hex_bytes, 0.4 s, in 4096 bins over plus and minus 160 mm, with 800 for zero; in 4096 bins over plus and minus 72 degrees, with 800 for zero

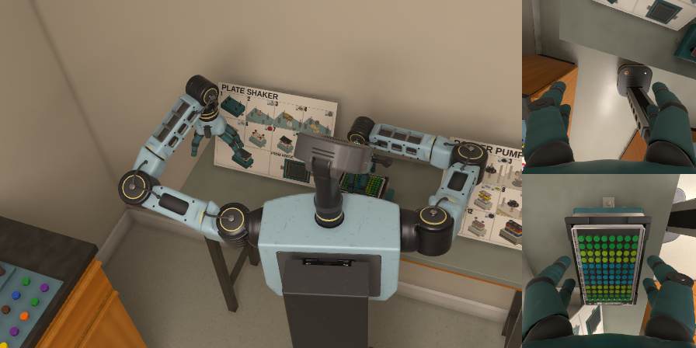R 127 1514 1270, 0 100 0, -38 0 -93, 102, tips 19 -59 131, 19 59 131, -19 59 131, -19 -59 131. L -288 1294 1255, 0 100 0, 99 0 -13, 112, tips 19 66 131, 19 -66 131, -19 -66 131, -19 66 131. Base. Camera 1638, -9 75 66, 99 12 0

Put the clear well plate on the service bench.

80080080080080080059C8008C280280073F80280073F8028008C3803800800800800800800000800800800800800800800800800800800800800800800
